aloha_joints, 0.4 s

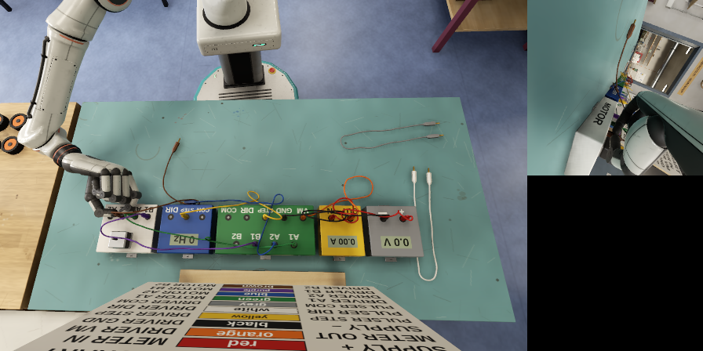R joints 44 63 61 -70 -102 9, 777 -310 71, 95 16 -28, -17 99 1, 0, tips 23 55 154, 26 78 157, 10 64 89, -14 61 80, -31 59 72. Torso joints 495. Base. Camera 933 100 774, -32 -2 -95, 8 100 -5
[0.765, 1.100, 1.060, -1.214, -1.780, 0.152, 0.00, 0.023, 0.055, 0.154, 0.026, 0.078, 0.157, 0.010, 0.064, 0.089, -0.014, 0.061, 0.080, -0.031, 0.059, 0.072, 0.495, 0.000, 0.000, 0.000]

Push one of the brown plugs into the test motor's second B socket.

[0.766, 1.107, 1.061, -1.215, -1.779, 0.144, 0.00, 0.028, 0.075, 0.142, 0.031, 0.058, 0.145, 0.009, 0.064, 0.089, -0.014, 0.061, 0.079, -0.031, 0.059, 0.073, 0.495, 0.000, 0.000, 0.000]
